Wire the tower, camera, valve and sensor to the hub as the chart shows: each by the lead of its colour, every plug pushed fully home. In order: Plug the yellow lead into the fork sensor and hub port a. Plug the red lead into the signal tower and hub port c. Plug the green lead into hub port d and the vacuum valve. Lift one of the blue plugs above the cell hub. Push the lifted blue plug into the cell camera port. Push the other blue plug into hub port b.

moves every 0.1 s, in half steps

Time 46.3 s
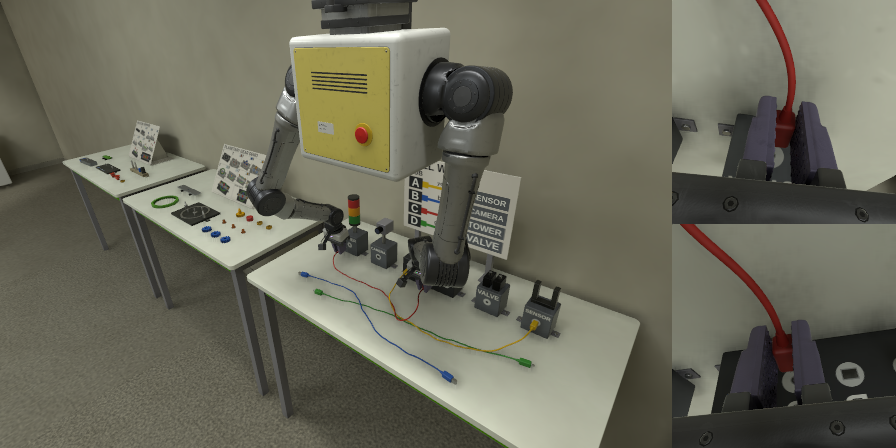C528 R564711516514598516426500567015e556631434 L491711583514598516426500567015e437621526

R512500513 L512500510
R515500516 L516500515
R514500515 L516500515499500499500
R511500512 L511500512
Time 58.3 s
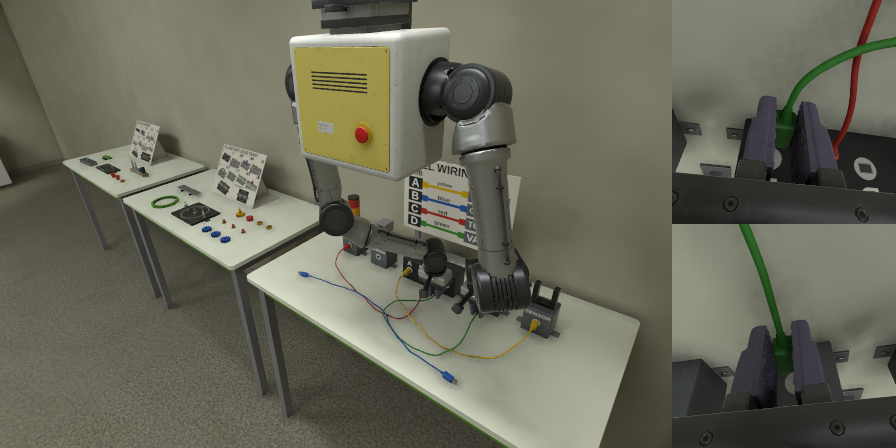C528 R600711482514598515426500567015e577625405 L573711507514598516426499567015e492629501

R504502507 L512506507499502499500
R503500503 L506500503
R501500501
hold
hold
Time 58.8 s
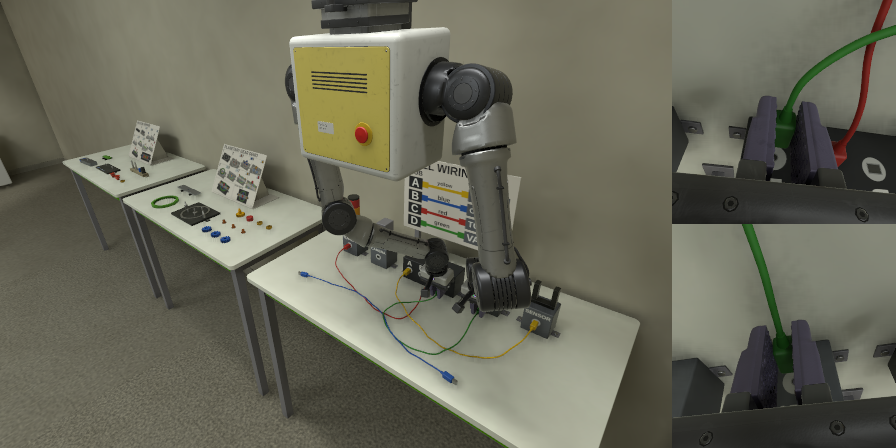C528 R600711483514598515426500567015e577626406 L574711507514598515426500567015e494629502

R505500506 L504500507501500501500
R512500513 L511500515e512502522
R516500518 L515498519e513502529
R515500516 L514500517e512502524
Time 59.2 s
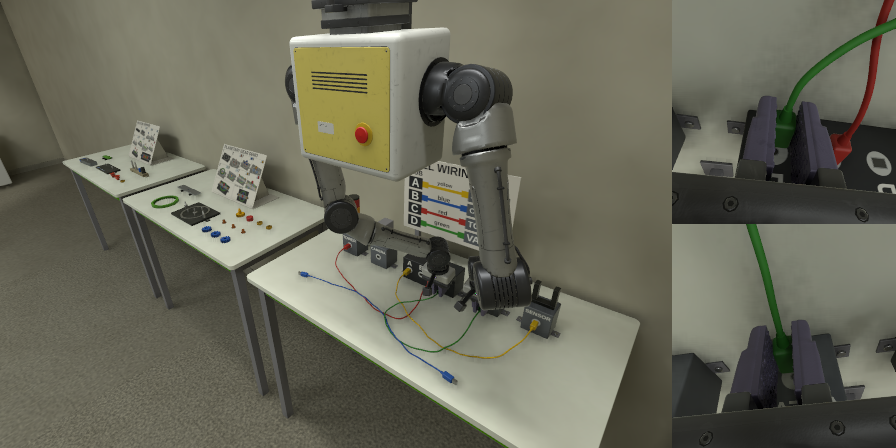C528 R603711485514598515426500568015e578626408 L576711510514598516426499567015e496629505

R510500510 L511500512e512500516
R508500509 L508500509
R507500507 L507500507
R510498507500500497500 L507500510
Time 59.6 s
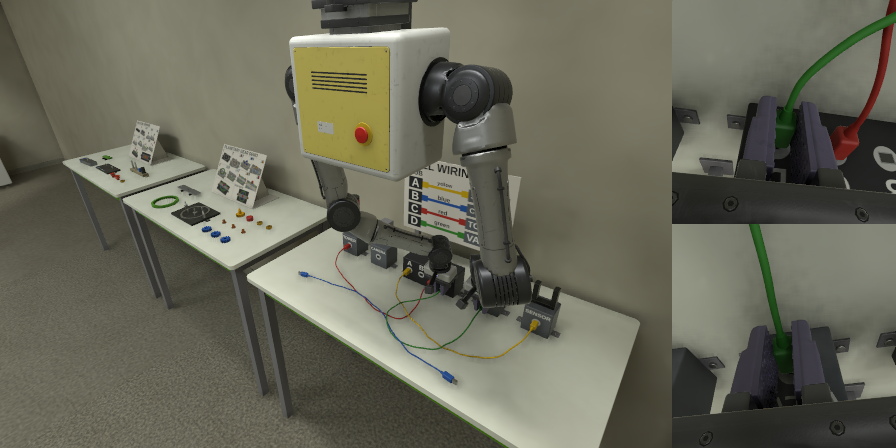C528 R604711487513598515426500567015e580627410 L578711511514598515426500568015e498629507

R512498510 L511498515
R516496515 L512498516
R521494519 L518496522
R526492525 L522494526
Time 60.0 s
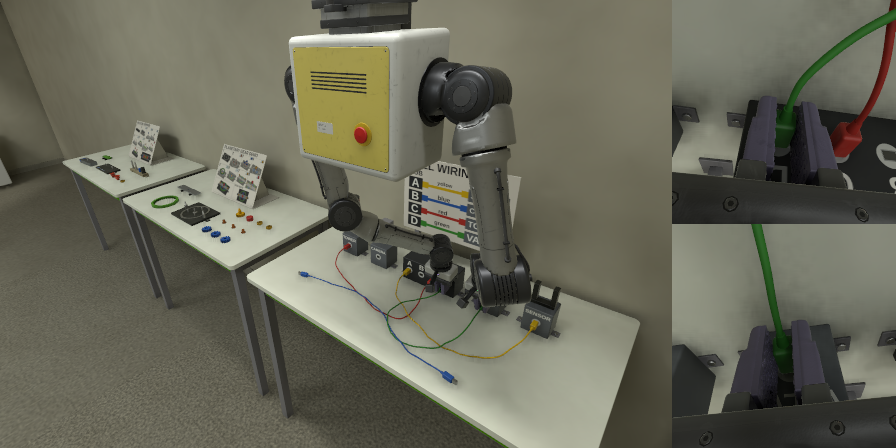C528 R605711488513598514426500567015e580627412 L579711512513598515426499568015e500629508

R527492529 L526492531
R529492531 L527492532
R526490525 L523492528
hold
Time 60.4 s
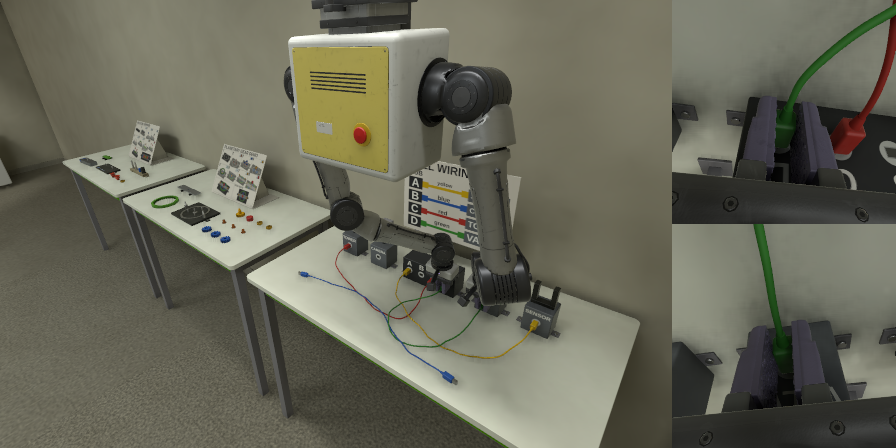C528 R606711489513598513426501567015e581627414 L579711513512598514426499568015e502629509

hold
R512496510 L509498513
R500500500 L500502500
R497502497 L497502497
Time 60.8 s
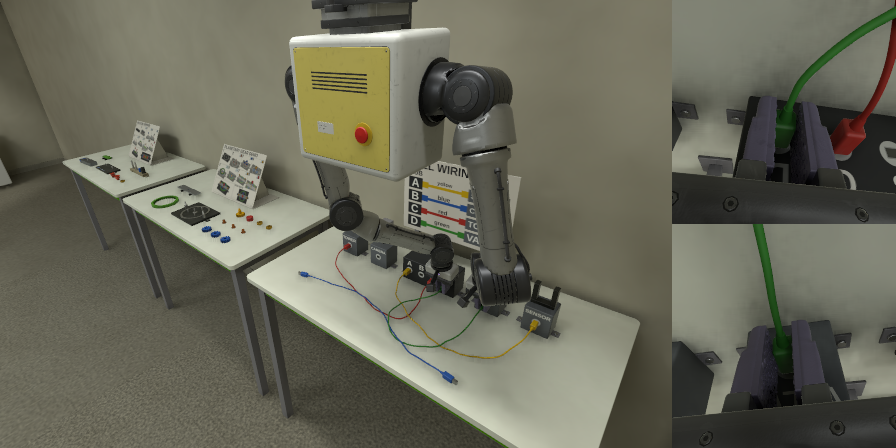C528 R606711489514598515426501567015e580627412 L579711513514598516426500567015e500629508

hold
R497500497
hold
R497500497500500500517 L496500498500500500517
hold
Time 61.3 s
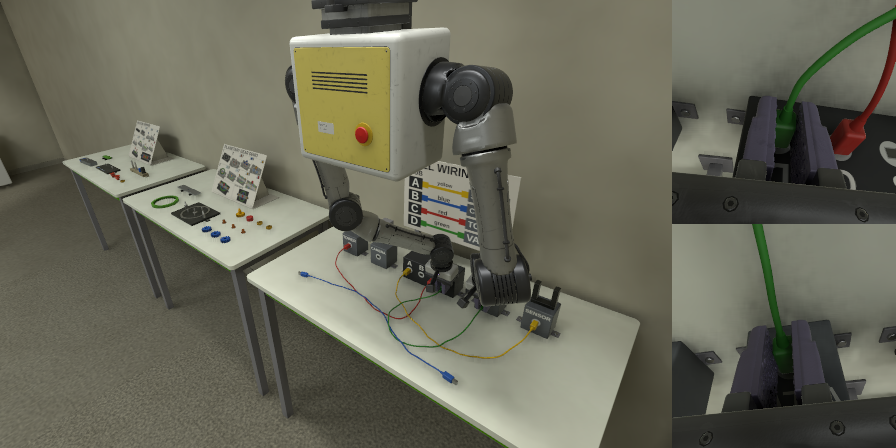C528 R606711489515598515426501567015e580627412 L579711513514598516426500568015e499629508

hold
R497500497
hold
hold
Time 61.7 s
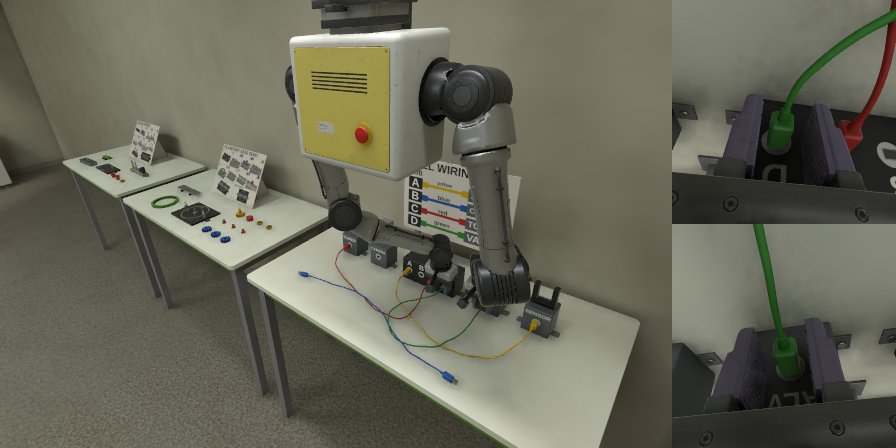C528 R605711488515598515426501567032e579627411 L579711513514598516426500568032e499629508

hold
hold
R499488499 L501496499
R495476494501502501494 L500492497
R485464481500508503500 L496486496
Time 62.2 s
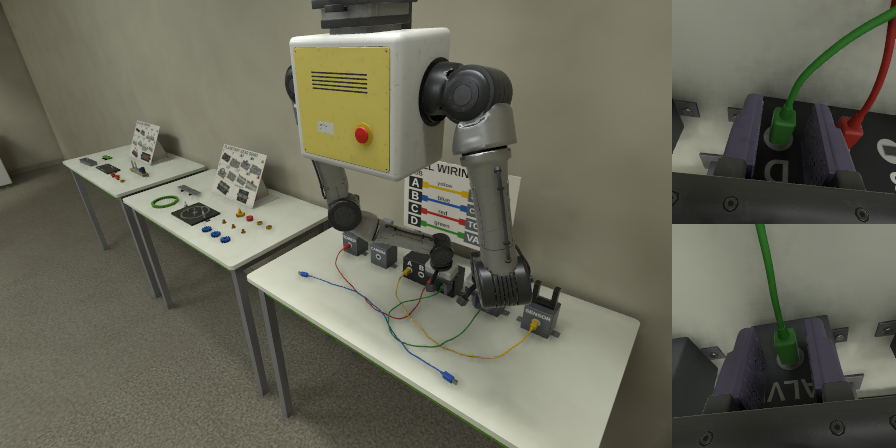C528 R604707487514598515427500568032e579627410 L579709513514598516426500568032e499629508

R473458468500516503500 L492480494
R467466459500524503500 L489474488497500497500
R468480454498532504500 L486470483495502494500
R470492454500538506500 L478474479492504491500
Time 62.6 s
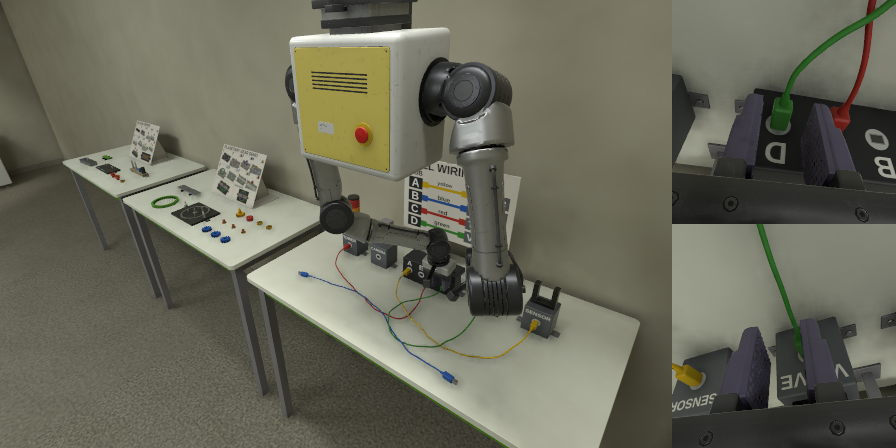C528 R597701478514598512443498582026e571624401 L576703510517598513427504568032e493630506

R472500455500538506500e454490474 L474476478489504488503
R475502458500538506500e455490479 L468482483489504485500
R476502460498538504500e453490481 L465486489489506485500
R473502459498536504500 L462490494486506485500
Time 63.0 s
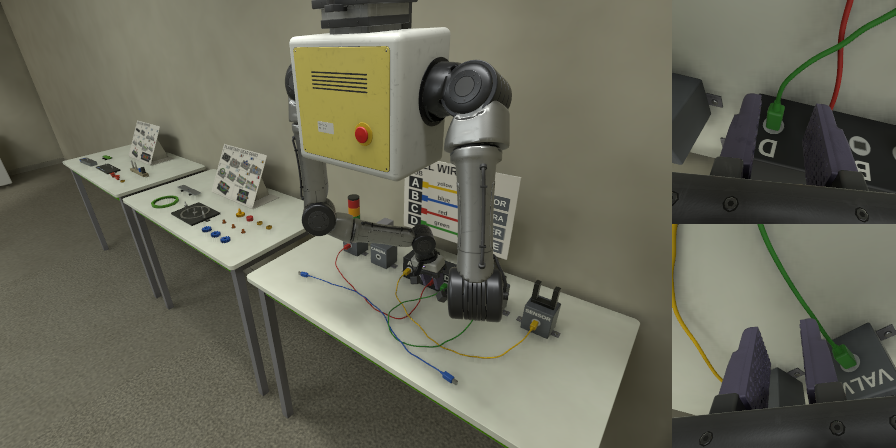C528 R592701469513599508469496595026e561622396 L569699506527596503431517570035e480631505

R476502460501536504500 L462490500485506484500
R476502460501538504500 L463490504486506485500e438498530
R475502458500538506500 L462492503486506485500
R474502461500538506500 L460492504488506484500
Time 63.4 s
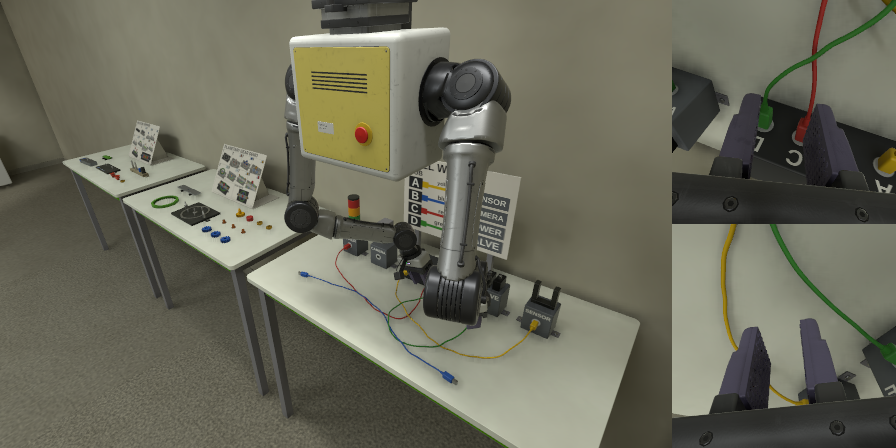C528 R586701460511599505497495600026e550619392 L560697507538592492437533570035e466630511

R476502460498538504500 L460490504486506483500
R475502458500536506500 L460490504485506484500
R476500460500536506500 L462490506486506485500
R476500460498538504500 L462490503488506484500
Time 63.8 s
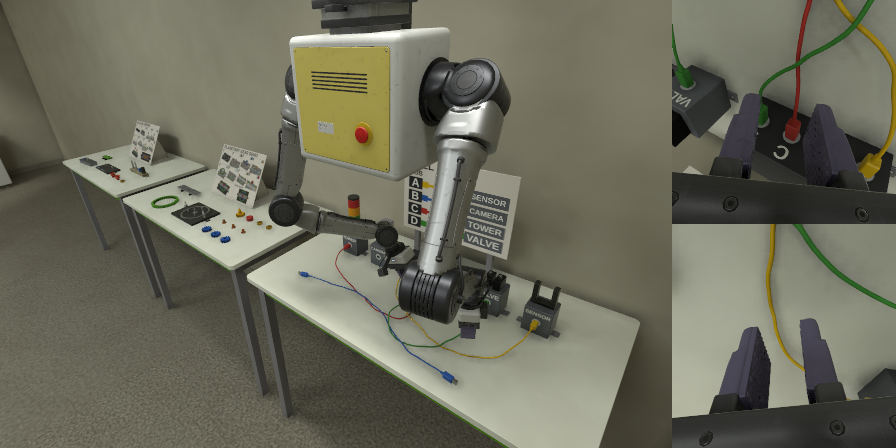C528 R581701450507600502526496596026e539615391 L552695508548585480445547569035e454628519

R473502459500538506500 L459490503488506484500
R473502459500536506500 L459490503486506485500
R477502458500536503500e461480496 L462490503485506484500
R473508457500538503500e463480496 L463490504485506484500
